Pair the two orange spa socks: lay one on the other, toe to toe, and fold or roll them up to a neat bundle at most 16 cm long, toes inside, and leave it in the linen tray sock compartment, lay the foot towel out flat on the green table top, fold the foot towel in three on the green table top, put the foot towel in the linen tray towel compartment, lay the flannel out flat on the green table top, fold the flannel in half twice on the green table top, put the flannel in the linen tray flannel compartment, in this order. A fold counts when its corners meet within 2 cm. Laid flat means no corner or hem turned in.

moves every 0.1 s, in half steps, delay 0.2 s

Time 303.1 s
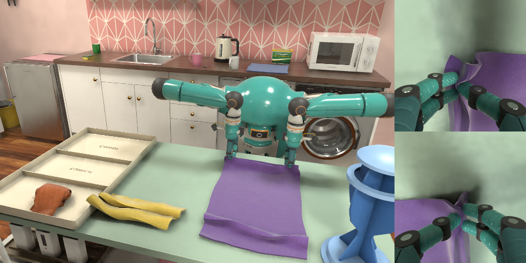C524 R535640504501600502529497596000t500492643i512511646m488509646e466578533 L590640488501600502471502404000t500506642i512489646m488491645e664578485

hold
R500500500 L500500500
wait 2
R501500503 L503500504
R503502508 L503502508
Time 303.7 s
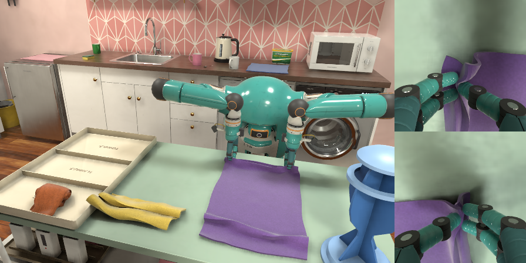C524 R536641505501600502529497596000t500492643i512511646m488509646e466579532 L590641489501600502471502404000t500506642i512489646m488491645e664578485

R505502513 L503504512
R504504515 L504506515
R504506515e500492504 L506506516
R504508515 L506506516
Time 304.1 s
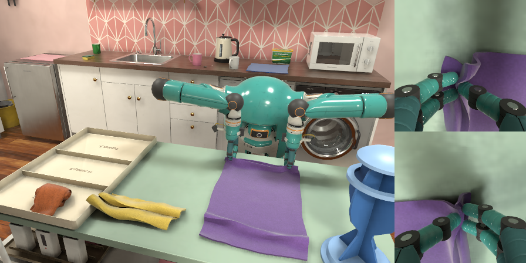C524 R536642507501600502529497596000t500492643i512511646m488509646e466579533 L591642490501600502471502404000t500506642i512489646m488491645e665578485

R505508518 L506508516
R504508515 L504510515
R503508512 L504510511
R503506508 L503508508
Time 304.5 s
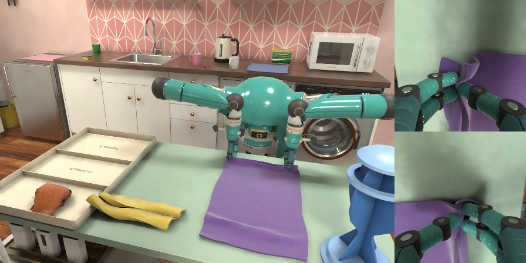C524 R537643510501600502529497596000t500492643i512511646m488509646e466578533 L592643494501600502471502404000t500506642i512489646m488491645e665579485

R502504505
R501504503 L501506503
Li500519491
hold
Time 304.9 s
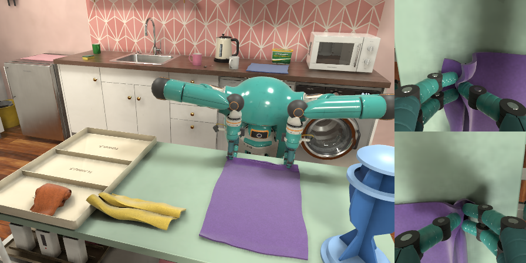C524 R537644512501600502529498596000t500492643i512511646m488509646e466578533 L592644495500600502471502404000t500506642i512489646m488491645e666579485

hold
R502506501 L501506503
R502508501 L501508503
R499508497t500514493i500486494m500488494 L500508500t500488494i500514494m500512495
R498508495t500502499i500495498m500497498 L499508497t500499500i500505498m500503499
R499506497499500502500t500494503i500502501m500504501 L501506498500500500500t500508503i500499500m500496501
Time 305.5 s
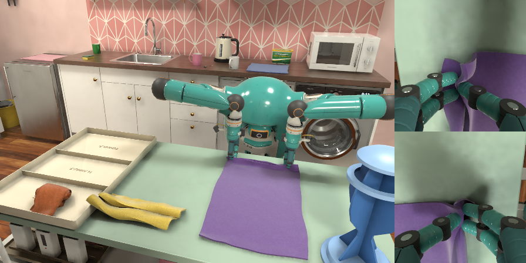C524 R538644512501600502529498596000t500492642i512511646m488509646e466578533 L592645496500600502472502404000t500506642i512488646m488491645e666579485

R499506502t500489503i500505500m500507501 L502506501t500512503i500496500m500493501
R500506504497500501500t500488503i500505500m500508500 L503504504497500501500t500514504i500494500m500491502
R501506507497500501500t500489503i500505500m500507500 L503504508496500500500t500512503i500493500m500492501e503492504
R502502510495500502500t500487502i500507500m500506500 L505502512496500500500t500513502i500489501m500488501
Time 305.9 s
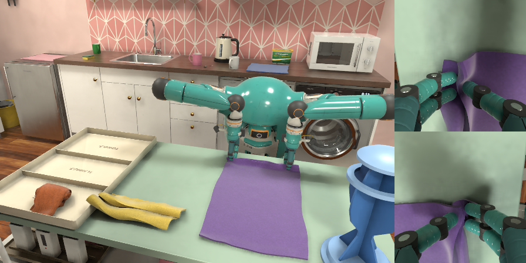C524 R538645512500600501529498596011t500487644i512515646m488514647e466578532 L592645496500600501472501404010t500514644i512487646m488487646e666580485

R503502512t500487501i500507500 L505504512496500500500t500510501i500490501
R503502512496500500500t500484500i500511500m500506500 L504504511495500502500t500513499i500486500m500485500
R504500511496500500500t500489500i500509500m500504500 L504502511t500509499i500488500
R504500511495500502500t500488500i500513500m500507500 L504502511496500503500t500511499i500485500m500484500
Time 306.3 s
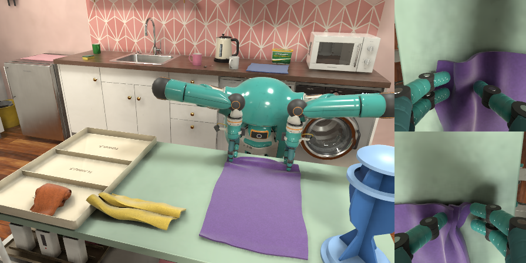C524 R538645514499600498529502596030t500474646i512521646m488521647e466578533 L593645498500600497472497404031t500527646i512479646m488478646e666578486

R504500511t500490499i500513500m500508500 L503502512495500502500t500505500i500485500m500484500
R503498512496500503500t500499500i500513500m500508500 L503502512495500502500t500501500i500487500m500486500
R504498511495500502500i500512500m500507500 L504502511i500489500m500489500
R503500508t500504500m500504500 L503502508497500501500i500492501
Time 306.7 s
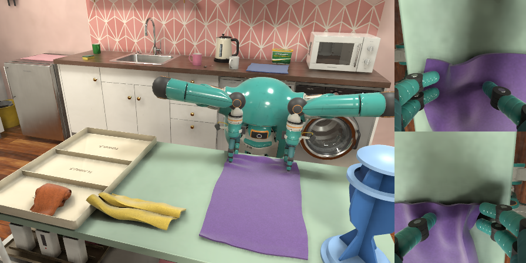C524 R539645517498600495529505596055t500460645i512534646m488529647e467577533 L594645500498600494472494404057t500537645i512464645m488463646e667578486

R502500505t500502500 L501502507i500496501m500495501
Ri500502501 L500502504i500499501m500498501
Ri500499501 Li500501501m500500501
Ri500497501 Li500503501m500501501
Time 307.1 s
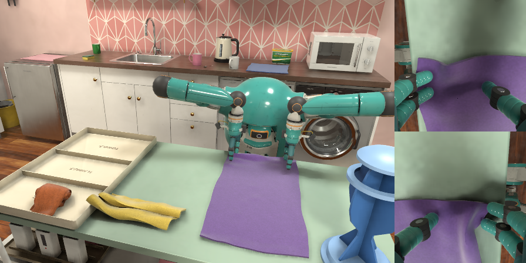C524 R539644518498600493528508596057t500464645i512542646m488534647e467576533 L594644501498600493472492404061t500536645i512457646m488458646e667577487

Ri500496501 Li500504501m500502501
Ri500496501 L501504498497500501500i500504501m500503501
Ri500495501 Li500505501m500503501
Ri500495500 L499504497i500506501m500504501
Ri500495500 Li500506501m500504501
